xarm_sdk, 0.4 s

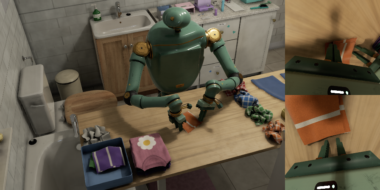R 524 -145 14, -1 15 -99, 96 29 4, 24. L 509 -1 25, 18 -38 -91, 22 -88 41, 2. Base. Camera 1690 -587 1243, -77 16 -62, 26 96 -7
right.set_servo_cartesian([523.8, -144.6, 13.9, 178.0, -8.2, 107.3])
right.set_gripper_position(184)
left.set_servo_cartesian([508.7, -1.4, 24.6, 155.4, -4.2, 15.8])
left.set_gripper_position(18)
base.move(0.0, 0.0, 0.0)

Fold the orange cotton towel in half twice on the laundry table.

right.set_servo_cartesian([523.9, -145.4, 12.1, 177.9, -8.1, 107.3])
right.set_gripper_position(185)
left.set_servo_cartesian([508.8, 0.2, 23.9, 154.0, -4.2, 15.9])
left.set_gripper_position(39)
base.move(0.1, 0.0, 0.0)
